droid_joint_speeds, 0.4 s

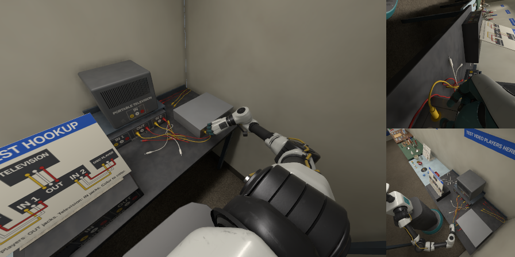R joints -5 60 64 -56 67 24, 423 -478 80, 70 4 -72, -6 100 -1, 11, tips 15 29 124, 15 65 126, 7 43 74, -10 41 66, -21 39 60. Torso joints 368. Base. Head -38 45. Camera 66 -57 671, 54 -43 -73, -62 -79 1

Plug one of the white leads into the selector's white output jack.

[-0.56, 0.17, 0.65, 0.87, -1.00, -0.28, 0.89, 0.000, 0.000, 0.000, 0.000, 0.000, 0.000, 0.000, 0.000, 0.000, 0.000, 0.000, 0.000, 0.000, 0.000, 0.000, 0.000, 0.000, 0.000, 0.000, 0.00, 0.00]
